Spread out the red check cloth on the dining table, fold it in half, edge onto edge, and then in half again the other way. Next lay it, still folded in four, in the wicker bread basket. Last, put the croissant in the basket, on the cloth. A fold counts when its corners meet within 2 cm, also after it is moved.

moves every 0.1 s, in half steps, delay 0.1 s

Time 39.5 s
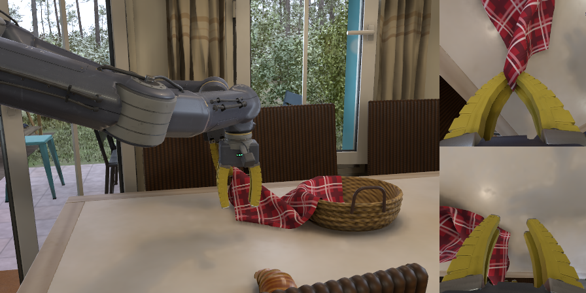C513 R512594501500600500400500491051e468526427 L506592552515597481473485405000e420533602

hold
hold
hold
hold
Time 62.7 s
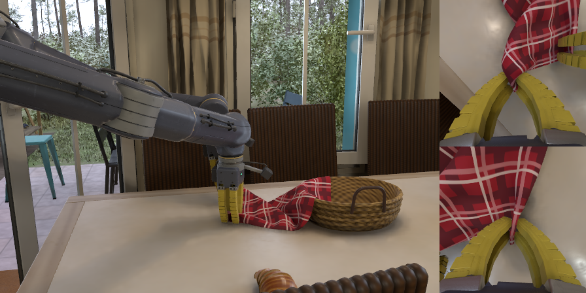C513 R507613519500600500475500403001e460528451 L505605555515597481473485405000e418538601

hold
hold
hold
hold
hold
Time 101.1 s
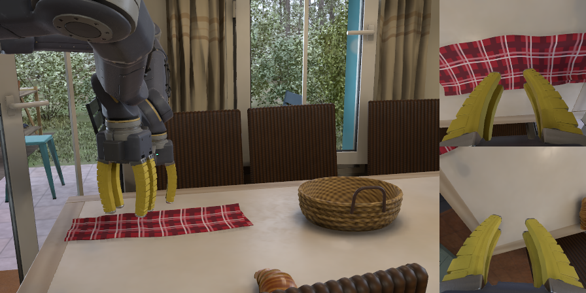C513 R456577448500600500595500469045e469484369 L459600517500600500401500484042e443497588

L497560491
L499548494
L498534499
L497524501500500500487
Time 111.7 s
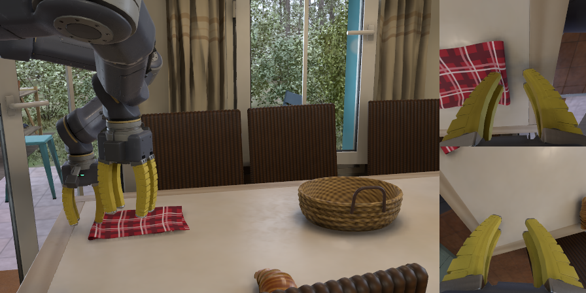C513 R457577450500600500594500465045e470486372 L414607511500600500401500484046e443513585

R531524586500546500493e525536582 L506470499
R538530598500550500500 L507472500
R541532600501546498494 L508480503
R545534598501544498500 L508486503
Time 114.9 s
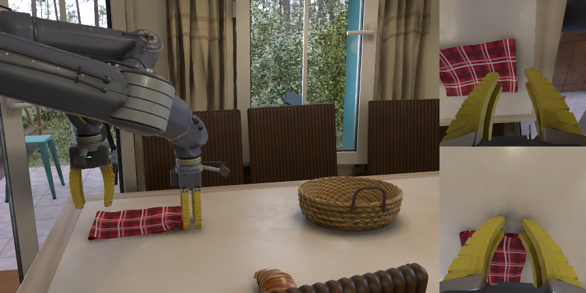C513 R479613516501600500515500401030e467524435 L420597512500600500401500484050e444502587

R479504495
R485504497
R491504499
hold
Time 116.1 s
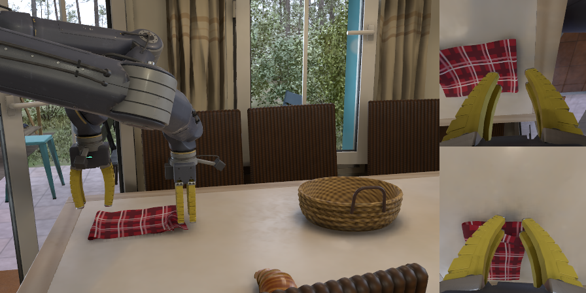C513 R479605514500600500512500401031e470518431 L421597512500600500401500484050e444501587

R560464432500540500500 L553494504
R560470429500544500524 L562496505
R556478431500544500500 L570498506
R550488440500540500508 L582502507
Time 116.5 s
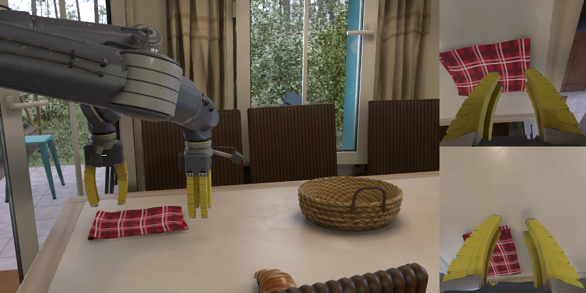C513 R491598500500600500483500401056e473515417 L432596513500600500401500484048e443497589

R541496446499538502500 L595506509e504478498
R535502451499536502506 L603510509e507482493
R534504453500534500500 L603510509e508488488
R533504455498532499500 L597508510e508494488
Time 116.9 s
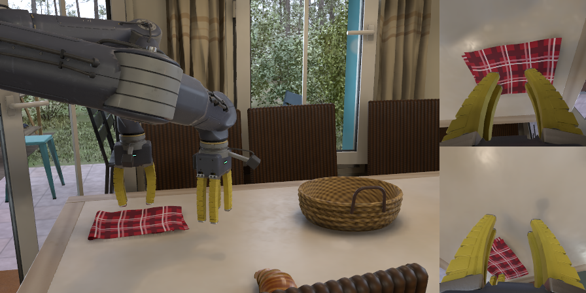C513 R499597489499600500458500409068e473516409 L451597514500600500401500484048e444494587

R526504465498526499500 L578506509e508498488
R517502475500518500500 L554506505e507500490
R508502488500510500500 L525504502
L509500501
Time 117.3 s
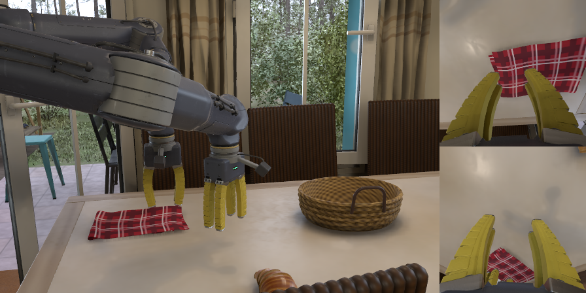C513 R503598483500600500444500417068e473516405 L465598515500600500401500484048e445493586

hold
L500500500
hold
hold
L506508502500500507500
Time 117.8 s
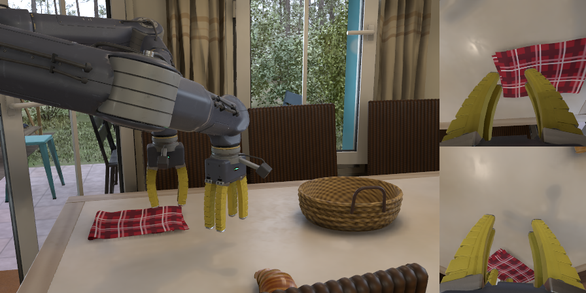C513 R504598482500600500442500418068e473516405 L466599515500600500401500484048e445494585

L517516504499500516507
L527526503496500524500
L531532504495500528508
L522540503495500525500
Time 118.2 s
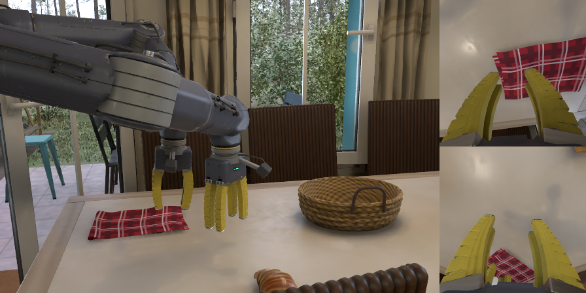C513 R504598482500600500442500418068e473516405 L470602516488599499402488484048e447498582

L513540502497500515500
L502534501500500507500
L497522501
L490512501
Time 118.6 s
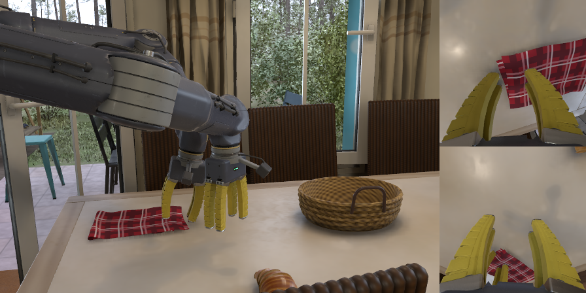C513 R504598482500600500442500418068e473516405 L472609516477597497404477484048e448503579

L482504498
L476502496
L472502495
L471502497
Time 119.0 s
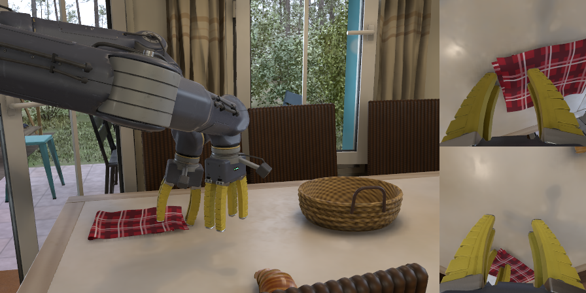C513 R504598482500600500442500418068e473516405 L469611516478597498404478484057e448504579

L472502498500500500486
L478502497
L485502497499500502473
L498502499
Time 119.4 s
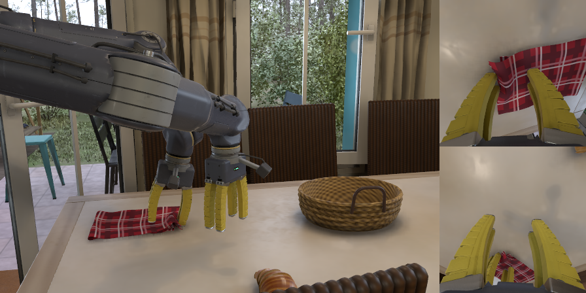C513 R504598482500600500442500418068e473516405 L464611515478598498404478484057e447504581

L509504501499500502463
L515506503
L515506503500500500477
L513504502
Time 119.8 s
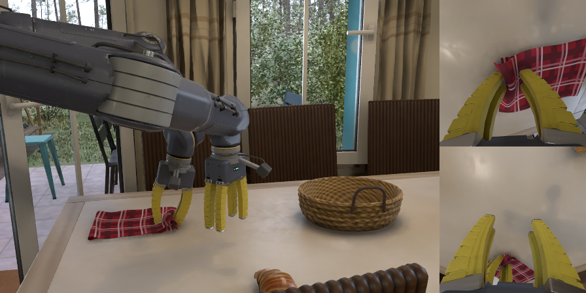C513 R504598482500600500442500418068e473516405 L465612516478597497404477484017e447505581

L512502501500500500493
L512502501
L509500501
L509498501
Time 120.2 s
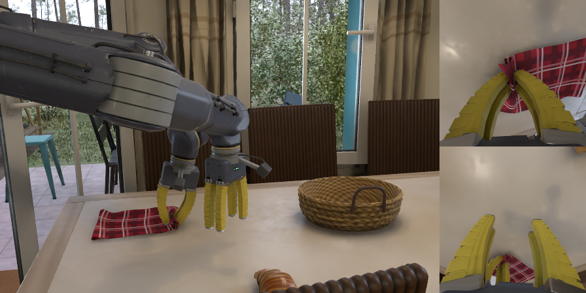C513 R504598482500600500442500418068e473516405 L468612516477597497404477484005e447505580

L509498501
L507500500
L504500501
hold
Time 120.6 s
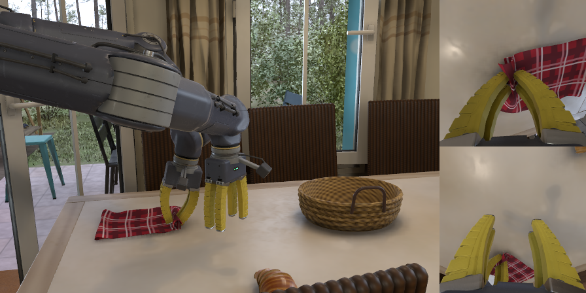C513 R504598482500600500442500418068e473516405 L469612516478597497404477484005e448505579

L502498501
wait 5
L500500500500500500505
hold
L500502500
hold
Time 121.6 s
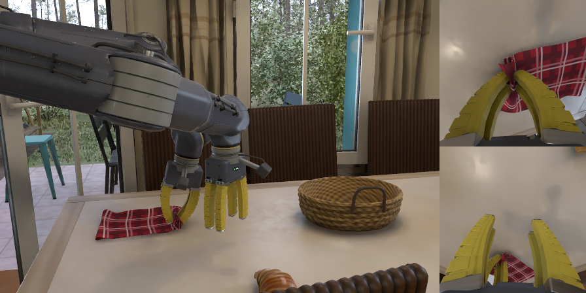C513 R504598482500600500442500418068e473516405 L470612516478597497404477484005e448505579

hold
hold
L500500500500500500488
hold
hold
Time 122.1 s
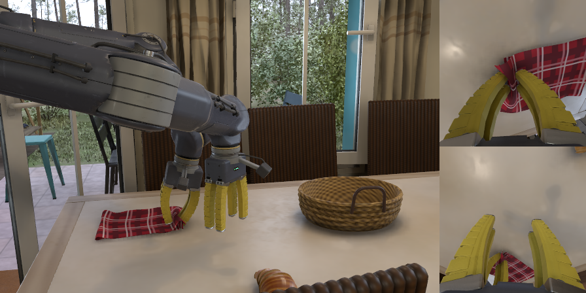C513 R504598482500600500442500418068e473516405 L470612516478597497404477484012e448505579

hold
hold
hold
hold
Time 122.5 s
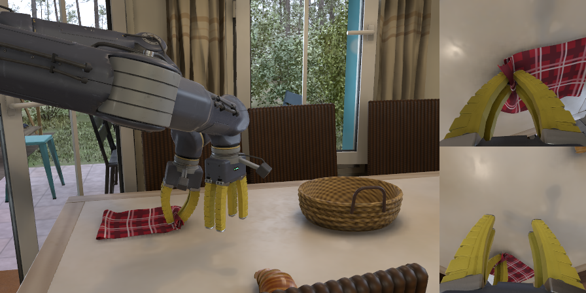C513 R504598482500600500442500418068e473516405 L470612516478597497404477484003e448505579

hold
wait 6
L498494499
L496486499
L493474500
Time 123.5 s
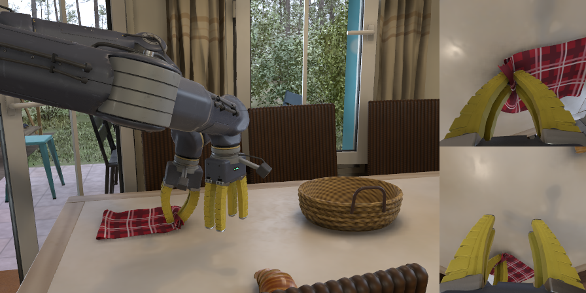C513 R504598482500600500442500418068e473516405 L469612516478597497404477484003e448505579

L488464499
L485454497
L481452497
L484458499
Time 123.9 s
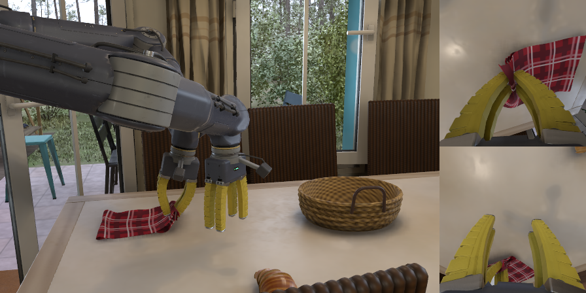C513 R504598482500600500442500418068e473516405 L467603516478597497404478484003e447498583

L487470498
L494484498
hold
hold
